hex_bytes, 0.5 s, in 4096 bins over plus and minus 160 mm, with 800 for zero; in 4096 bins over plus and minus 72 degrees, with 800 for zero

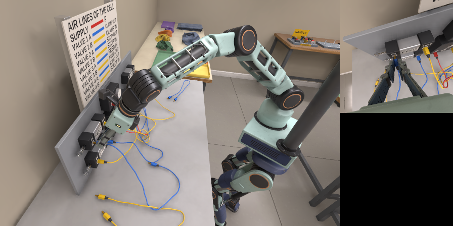R -190 489 434, -52 85 6, 10 0 100, 13. Base. Camera 692, 5 62 78, 100 -8 0

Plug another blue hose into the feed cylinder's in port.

8B681B8697FE812801F2E800800800
